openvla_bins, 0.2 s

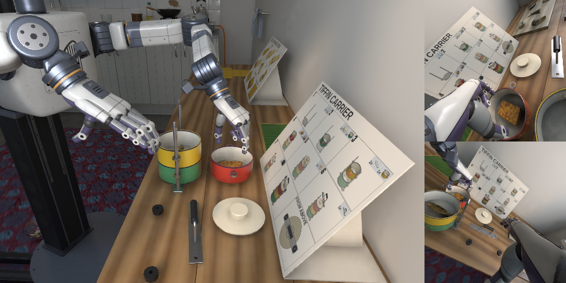R -190 10 553, -1 88 47, 99 7 -10, 96, tips 15 -35 108, 21 127 109, 4 129 110, -13 129 106, -31 124 85. L 54 9 794, -1 88 47, -77 -31 56, 51, tips 15 -3 125, 16 -93 124, 5 -45 83, -10 -40 71, -21 -38 61. Base. Camera 473, 1 -88 -47

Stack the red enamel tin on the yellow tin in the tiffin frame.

128 128 128 128 128 128 255 128 128 128 128 128 128 128 128 128 128 128 128 128 128 128 128 128 128 128 128 128 255 128 147 118 131 111 120 127 81 140 125 81 152 124 96 154 128 128 128
